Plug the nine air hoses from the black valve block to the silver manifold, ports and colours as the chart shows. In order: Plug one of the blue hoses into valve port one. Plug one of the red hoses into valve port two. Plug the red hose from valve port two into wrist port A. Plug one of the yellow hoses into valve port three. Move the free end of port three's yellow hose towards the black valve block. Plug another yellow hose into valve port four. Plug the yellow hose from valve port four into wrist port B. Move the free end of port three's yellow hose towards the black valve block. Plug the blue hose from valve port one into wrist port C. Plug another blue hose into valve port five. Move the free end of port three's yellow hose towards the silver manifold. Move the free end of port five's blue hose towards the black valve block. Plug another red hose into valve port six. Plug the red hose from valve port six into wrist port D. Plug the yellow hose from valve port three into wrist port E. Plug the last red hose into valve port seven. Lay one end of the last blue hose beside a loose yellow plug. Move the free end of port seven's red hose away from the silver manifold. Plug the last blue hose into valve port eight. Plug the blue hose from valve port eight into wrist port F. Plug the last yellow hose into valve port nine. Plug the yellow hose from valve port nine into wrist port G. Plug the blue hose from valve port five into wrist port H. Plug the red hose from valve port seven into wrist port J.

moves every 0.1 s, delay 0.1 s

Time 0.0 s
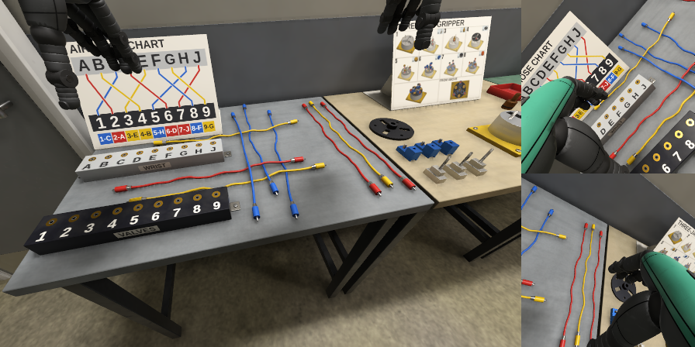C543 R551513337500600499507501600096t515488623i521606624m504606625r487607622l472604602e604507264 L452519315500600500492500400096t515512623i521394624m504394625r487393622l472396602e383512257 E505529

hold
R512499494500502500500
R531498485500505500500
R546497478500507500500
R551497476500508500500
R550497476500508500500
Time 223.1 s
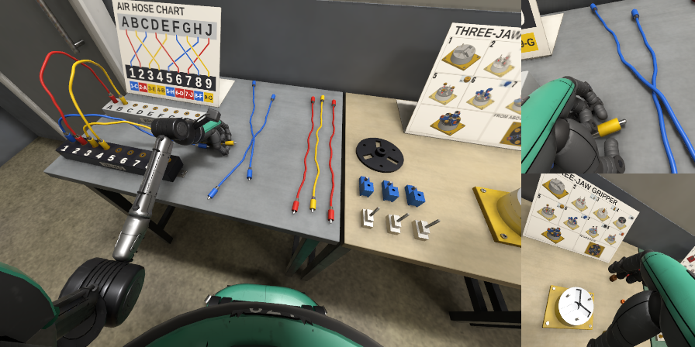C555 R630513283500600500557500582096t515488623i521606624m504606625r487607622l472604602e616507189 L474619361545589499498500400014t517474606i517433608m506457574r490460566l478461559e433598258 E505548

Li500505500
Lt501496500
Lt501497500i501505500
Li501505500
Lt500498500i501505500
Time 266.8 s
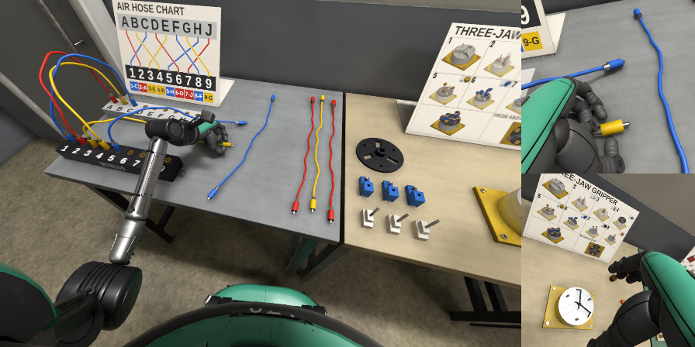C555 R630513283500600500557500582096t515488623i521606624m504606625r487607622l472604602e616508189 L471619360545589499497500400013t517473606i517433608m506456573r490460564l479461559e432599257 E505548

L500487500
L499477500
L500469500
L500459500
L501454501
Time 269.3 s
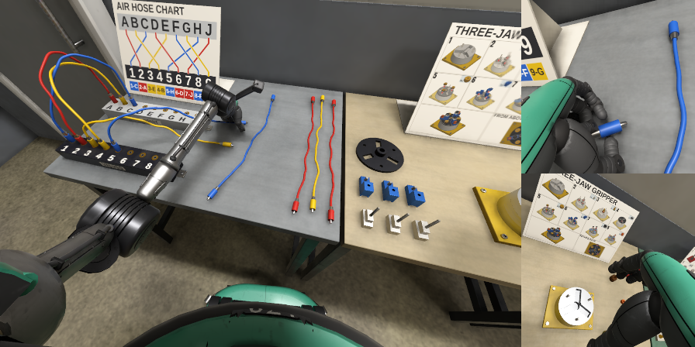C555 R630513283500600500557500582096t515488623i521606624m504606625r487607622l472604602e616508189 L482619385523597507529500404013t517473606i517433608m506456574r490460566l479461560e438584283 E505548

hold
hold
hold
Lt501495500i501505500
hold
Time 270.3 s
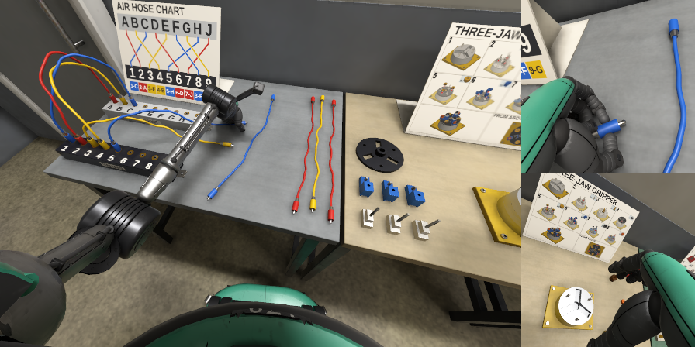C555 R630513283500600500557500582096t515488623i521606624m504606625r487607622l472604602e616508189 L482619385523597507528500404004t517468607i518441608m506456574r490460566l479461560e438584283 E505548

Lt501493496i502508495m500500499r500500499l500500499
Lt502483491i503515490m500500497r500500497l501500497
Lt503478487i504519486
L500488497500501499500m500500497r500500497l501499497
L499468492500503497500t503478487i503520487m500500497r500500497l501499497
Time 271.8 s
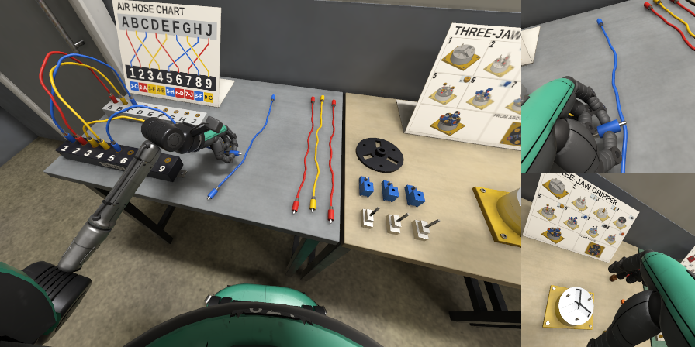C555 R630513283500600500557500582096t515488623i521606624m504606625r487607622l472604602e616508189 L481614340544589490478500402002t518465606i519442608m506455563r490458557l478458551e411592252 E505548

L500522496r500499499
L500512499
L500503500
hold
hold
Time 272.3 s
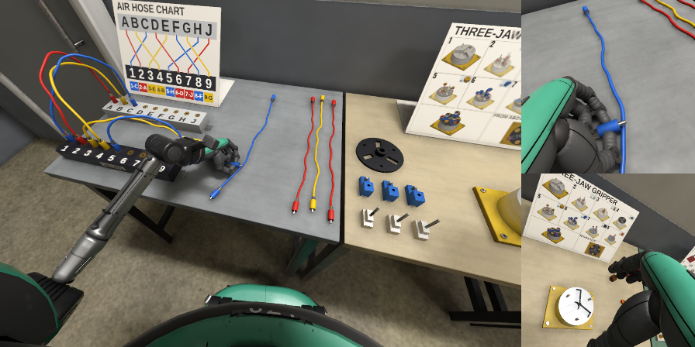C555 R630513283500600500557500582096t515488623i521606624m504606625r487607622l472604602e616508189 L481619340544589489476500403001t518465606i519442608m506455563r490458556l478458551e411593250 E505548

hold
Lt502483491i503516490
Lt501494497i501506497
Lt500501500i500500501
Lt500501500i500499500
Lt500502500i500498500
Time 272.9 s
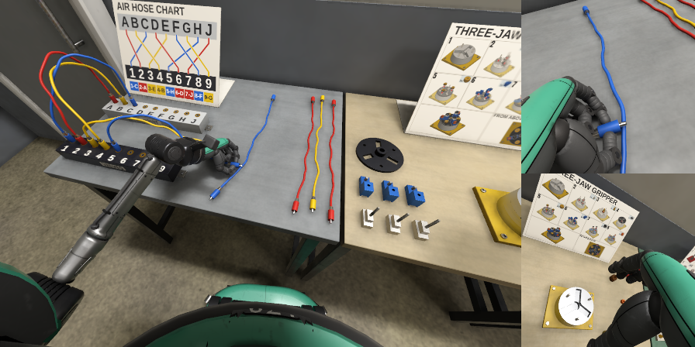C555 R630513283500600500557500582096t515488623i521606624m504606625r487607622l472604602e616508189 L481619340544589489476500403004t518467606i518441609m506455563r490458556l478458551e411593250 E505548

Lt500502500i500498499
Lt500506500i499494499m500500502r500501501l500501501
Lt500508500i499492499m500501506r500503503l501502503
Lt500505500i499494499r500502506l501502505
Lt499501500i499498500m500500506
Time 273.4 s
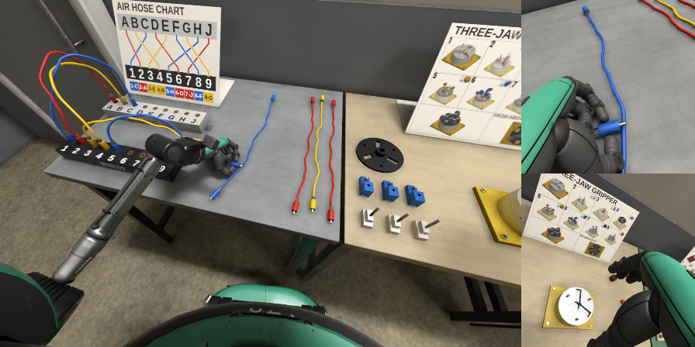C555 R630513283500600500557500582096t515488623i521606624m504606625r487607622l472604602e616508189 L481619340544589489476500403015t518475606i518433607m506456568r490460559l479460554e411593250 E505548

Lm500500506r500500503
Lt500499500r500500502l500500502
Lr500500502
Lm500500501r500500502l500500502
L500499500m500500501r500500502l500500502
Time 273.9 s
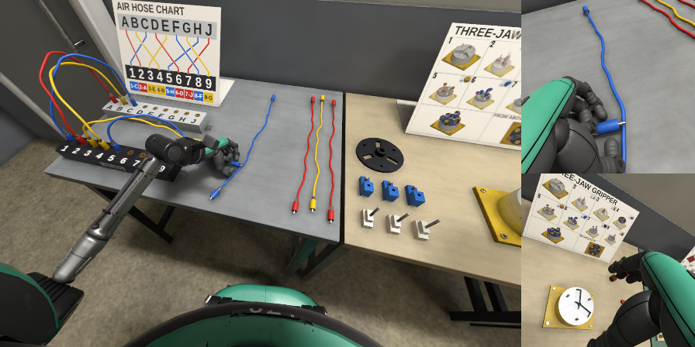C555 R630513283500600500557500582096t515488623i521606624m504606625r487607622l472604602e616508189 L481619340544589489476500403014t517473606i517433608m506456573r490460564l479461558e411593250 E505548

L500494500r500500502
L500487500m500500501
L500477500
L500469500
L499460500
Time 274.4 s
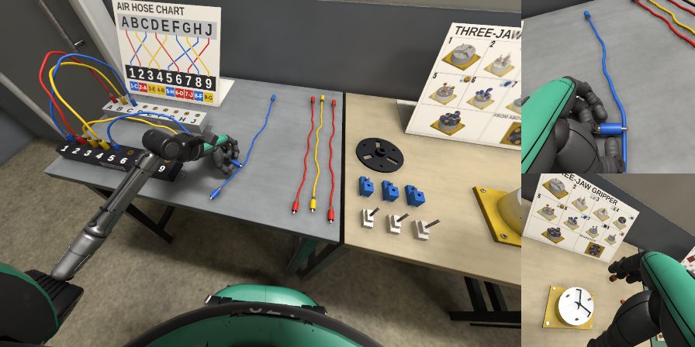C555 R630513283500600500557500582096t515488623i521606624m504606625r487607622l472604602e616508189 L481611340545589489477500403013t517473606i517433608m506457574r490460566l478461559e410592252 E505548

L502455498500502500500
L517457488500511500500
L533464477500521500500
L544472470499527499500
L547478468499528499500
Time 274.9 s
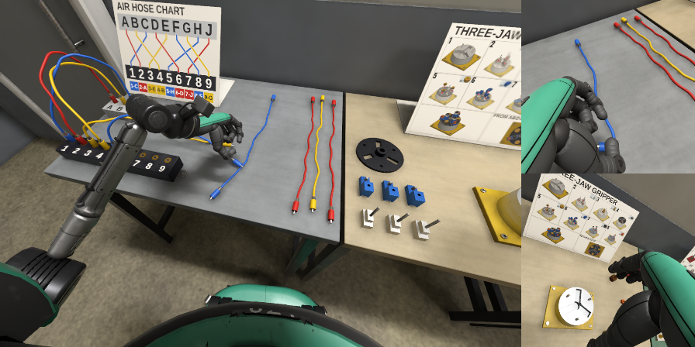C555 R630513283500600500557500582096t515488623i521606624m504606625r487607622l472604602e616508189 L491592332541589479455500411013t518473606i517433608m506457574r490460566l478461559e412588263 E505548

L549487466499528499500
L550493465499527498500
L551498465498527498500
L551499465499527499500
L551503465499528499500
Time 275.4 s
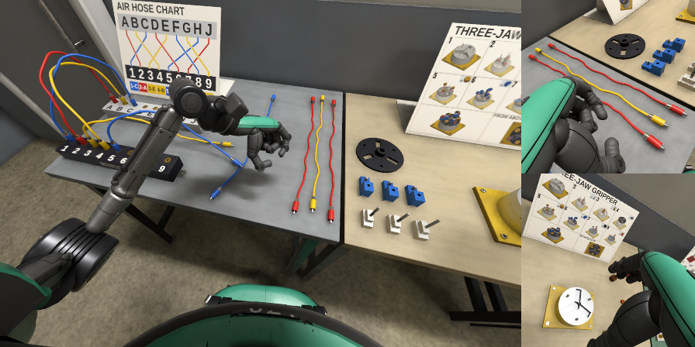C555 R630513283500600500557500582096t515488623i521606624m504606625r487607622l472604602e616507189 L513588316530588462422500437013t518473606i517433608m506457574r490460566l478461559e425588274 E505548

L549508466499527499500e540501513
L543522470499527499500e535501508
L536535476499525499500e523496509
L525540484499518499500e510495508
L515536490499510499500e501495506
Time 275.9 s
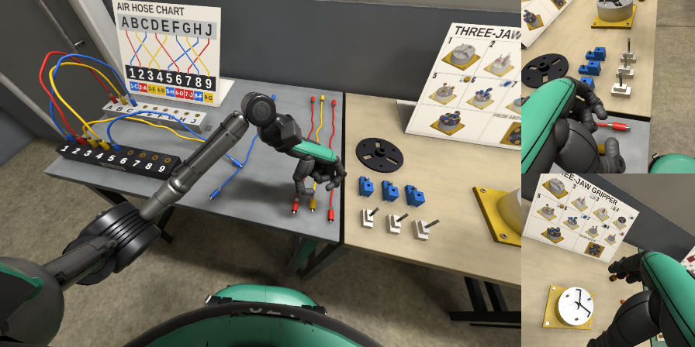C555 R630513283500600500557500582096t515488623i521606624m504606625r487607622l472604602e616508189 L534598301510587451402499479013t518473606i517433608m506457574r490460566l478461559e439587280 E505548

L506523495500504500500e497497503
L501510499e497498501
Le498500500
hold
hold
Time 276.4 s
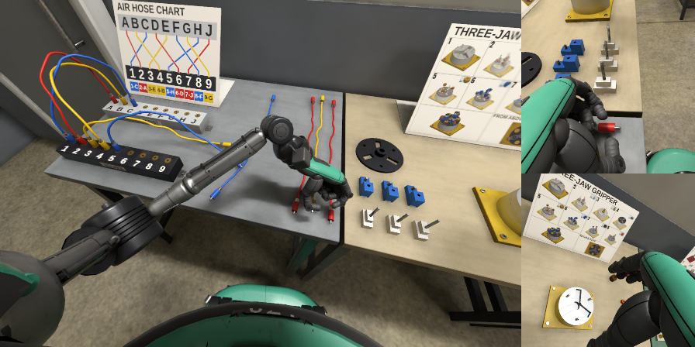C555 R630513283500600500557500582096t515488623i521606624m504606625r487607622l472604602e616508189 L537606299507587450401499485013t518473606i517433608m506457574r490460566l478461559e439586281 E505548

L510511501501500500500
L518523502502500500500
L518528502
L512525502
L505520501
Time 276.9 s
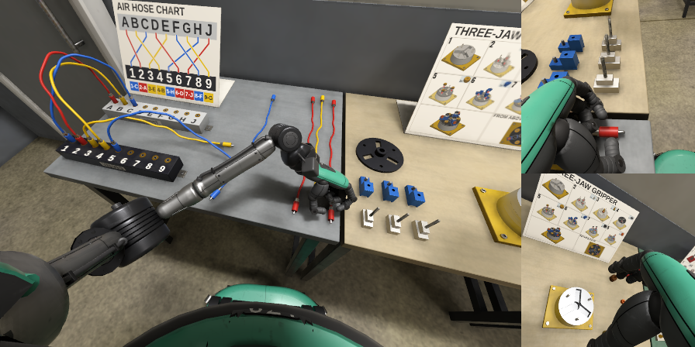C555 R630513283500600500557500582096t515488623i521606624m504606625r487607622l472604602e615508189 L543616300507587452401499485013t518473606i517433608m506457574r490460566l478461559e444587280 E505548

L502515500
L500509500
L500504500501500500500
L499503499r500500501
hold
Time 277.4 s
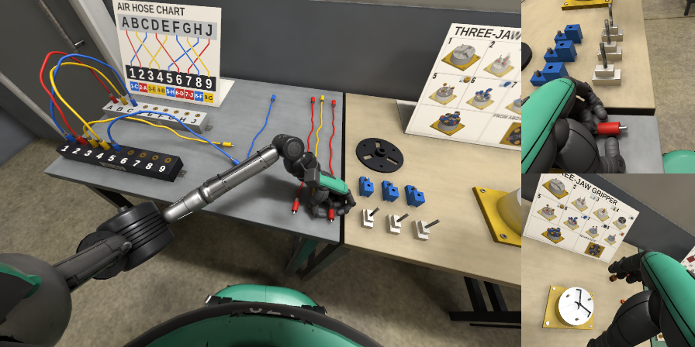C554 R630513283500600500557500582096t515488623i521606624m504606625r487607622l472604602e616508189 L544619300507588453401500485013t518473606i517433608m506457573r490460565l478461559e445588280 E505548

hold
hold
Lt500495500i501505500
hold
Li501505500
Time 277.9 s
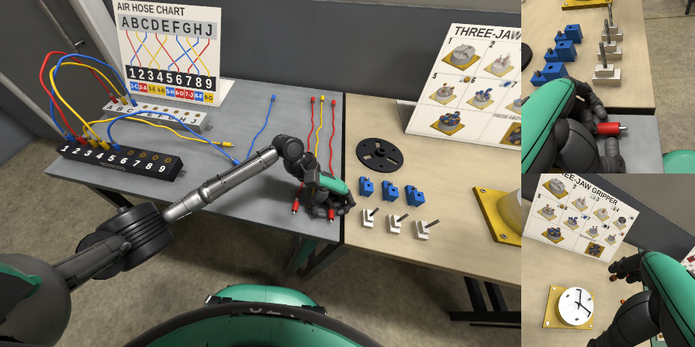C555 R630513283500600500557500582096t515488623i521606624m504606625r487607622l472604602e616508189 L543619300507588453401500485008t518470606i518436608m506457573r490460566l478461559e444588279 E505548

Lt500498500i501505500
Lt499503500i500505500
Li500505500
Lt500497498i500504498m500500501
Lt501486494i502512493m500500499r500499498l501500498
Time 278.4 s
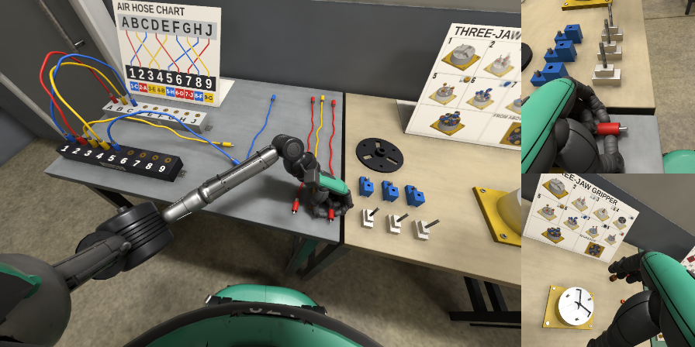C555 R630513283500600500557500582096t515488623i521606624m504606625r487607622l472604602e616508189 L543619300507588453401500485007t517471606i518442608m506457573r490460566l478461559e444588279 E505548

Lt503477489i504518487m500500497r500500497
Lt503476487i505521486m500500497r500500497l501500497
L499494500m500500497r500500497
L500480500m500500497r500500497l500500498
L500475500t503479488i504518489m500500497r500500497l500500498
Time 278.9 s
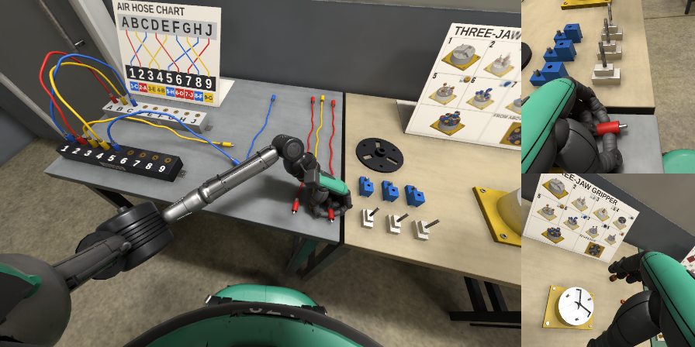C555 R630513283500600500557500582096t515488623i521606624m504606625r487607622l472604602e616508189 L543617300507588453401500485001t517467606i519443607m507457568r490460562l479461556e444587280 E505548

L500484499t502483490i503515491m500500497r500500497l500499498
Lt501488494i502512494m500500497l500499498
L500499500t501490495i502510495m500500497r500499497l500499498
Ll500499498
Lm500499498l500499498
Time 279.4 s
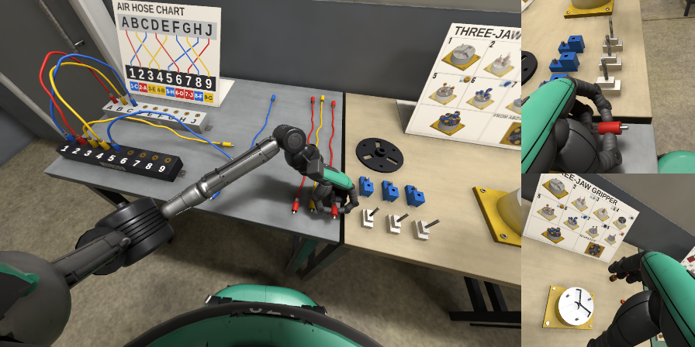C555 R630513283500600500557500582096t515488623i521606624m504606625r487607622l472604602e616508189 L543613300507588453401500485002t517467607i522443608m507457564r490460558l479459553e444587281 E505548

Lr500499499
hold
L499494501501500500500
L499469504505502500500m500499500r499499499
L498441507510505501500
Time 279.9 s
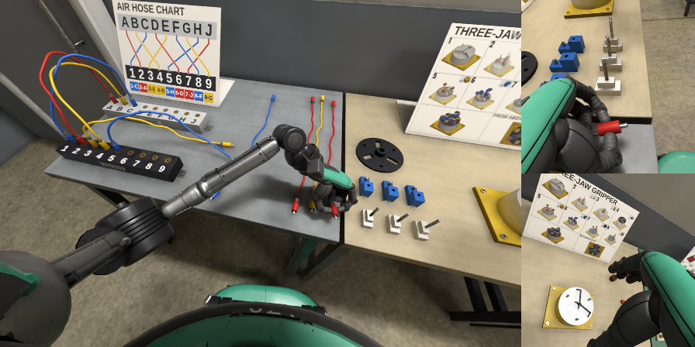C555 R630513283500600500557500582096t515488623i521606624m504606625r487607622l472604602e616508189 L543611300507588453401500485002t518467607i519442608m507456563r490459557l478459551e444585282 E505548

L498431508513507501500t501488494i502512493r499499499
L497437508514507502500t501486492i502514491
L497442509514507501500t502484491i502516490r500499500
L497443509514507501500t503482489i501518488e505462527
L497443509514508500500i502517489e502456527
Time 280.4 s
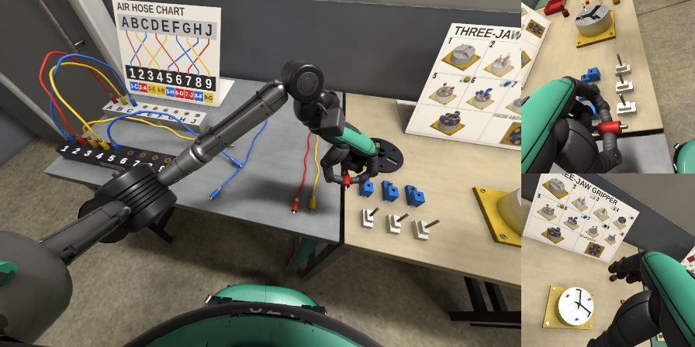C555 R630513283500600500557500582096t515488623i521606624m504606625r487607622l472604602e616508189 L542580306502597474400501496003t518466606i519443608m507455563r490457556l478459551e448570295 E505548

L497444509514507500500t501487493i502513492m500500499r500499499l500499499e499451526
L497444509514507500500t500490495i502510494e500452521
L497444509514507499500e499450518
L497443509514507499500i500511494e498450513
L494444508514508498500e498454509
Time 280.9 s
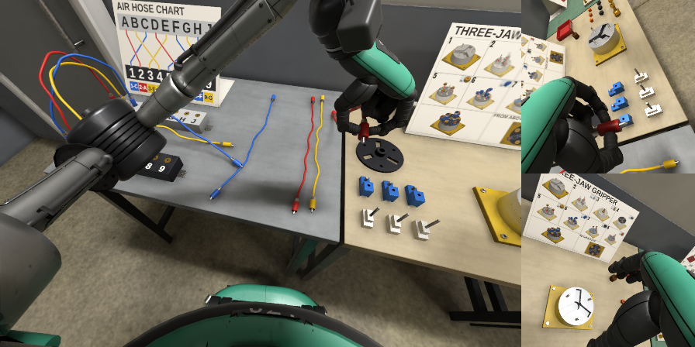C555 R630513283500600500557500582096t515488623i521606624m504606625r487607622l472604602e616508189 L540549312500600501401500510003t519466606i518442608m507455562r490457555l478458550e447545306 E505548

L486446505514509498500e489457506
L476451502513510498500e482466503
L463462497511512498500e474482500
L453475491508515497500t500489494i503512493m500500501l500501501e469499498
L447489487507518497500t500487493i503514491e463511495
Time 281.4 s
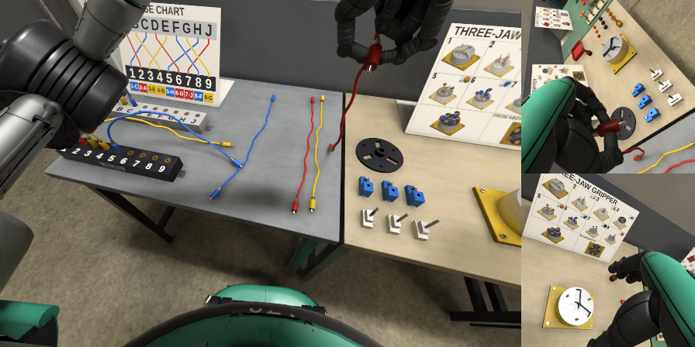C554 R630513283500600500557500582096t515488623i521606624m504606625r487607622l472604602e616508189 L529528313506598521404500527003t519466606i518442608m507455562r490457555l478458550e437532307 E505548

L446497486506519498500t501484491i502517489
L446501485506519498500t503482490i498518488l501500500
L446503484505519498500t503480488i502520486
L446503484504519497500t503478487i504521485
L446503485504519497500i505521485
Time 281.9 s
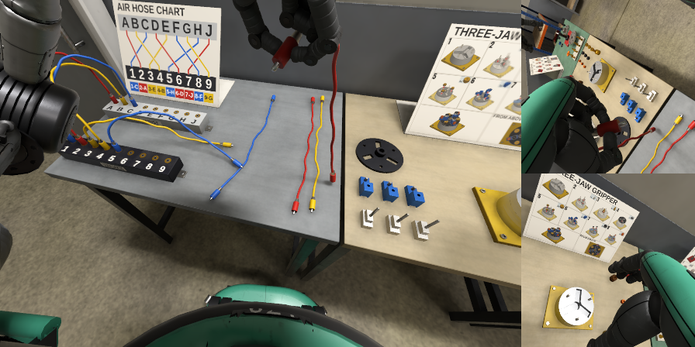C554 R630513283499600500557500582096t515488623i521606624m504606625r487607622l472604602e616508189 L503526306519594528417500556002t518466606i519443607m507455563r490456555l478458551e419542301 E505548

L446504485504519497500e457512477
L446505485504519497500e456510473
L445510487504518496500e453511465
L446517489503517495500e454514457
L451529494502512496500e456518450
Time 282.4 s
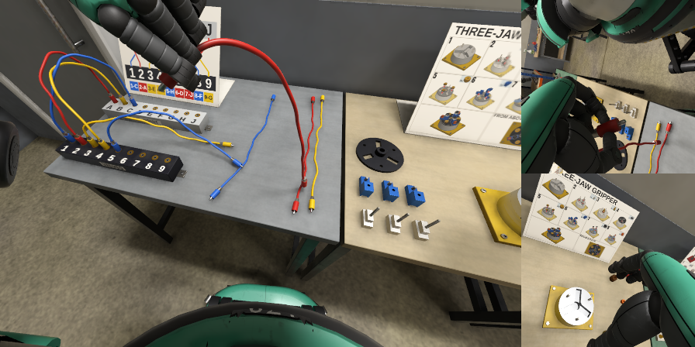C555 R630513283499600500557500582096t515488623i521606624m504606625r487607622l472604602e616508189 L474529298537589527441500581002t518466606i519443607m507455563r490456555l478458551e396548285 E505548

L457538499502506496500e464522446
L467547505502500497500
L474551508502497497500
L477553512502495497500
L476550515503494496500e495526455
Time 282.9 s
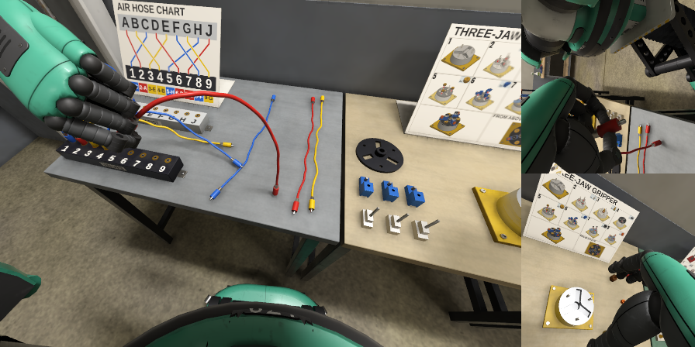C554 R630513283499600500557500582096t515488623i521606624m504606625r487607622l472604602e616508189 L458552300544584531443500582002t518466606i519443607m507455563r490456555l478458551e384561259 E505548

L474544519504490495500e498522457
L473537521504486495500e504524461
L474528520505482495500e510526467
L476521519505481496500e513525472
L478516517505481497500
